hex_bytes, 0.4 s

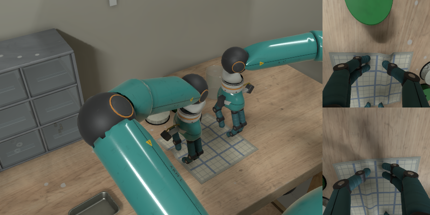R 187 691 779, 1 100 1, 58 0 -82, 25, tips 0 -22 146, 12 21 147, -12 21 147. L 48 688 676, -7 99 12, -57 -13 81, 26, tips 0 22 145, 12 -21 146, -12 -21 146. Camera 715, -1 62 79, 100 2 0

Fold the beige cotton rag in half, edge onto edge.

7FA80286F800807813CA58008008008008008008008008008087F686C7AE8007FECAC800800800800800800800800800
